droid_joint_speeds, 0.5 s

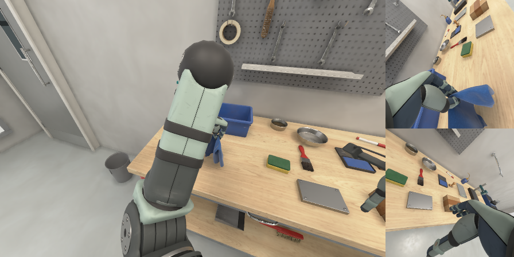R joints 140 -7 67 74 70 -20 -9, 529 56 267, 0 0 -100, 100 0 0, 81, tips 13 -10 103, 18 89 104, 3 90 105, -11 90 102. L joints 152 11 -65 111 -54 -12 -31, 408 478 163, 0 1 -100, -100 0 0, 2, tips 13 -29 104, 18 -42 105, 4 -43 105, -11 -39 102. Torso joints 736. Camera 92 81 584, 35 72 -60, 90 -43 0

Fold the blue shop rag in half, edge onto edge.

[0.00, 0.00, 0.00, 0.00, 0.00, 0.00, 0.00, 0.00, 0.000, 0.000, 0.000, 0.000, 0.000, 0.000, 0.000, 0.000, 0.000, 0.000, 0.000, 0.000, -0.20, 0.12, 0.36, -0.45, -0.17, -0.21, -0.14, 1.00, 0.000, 0.000, 0.000, 0.000, 0.000, 0.000, 0.000, 0.000, 0.000, 0.000, 0.000, 0.000, 0.000]
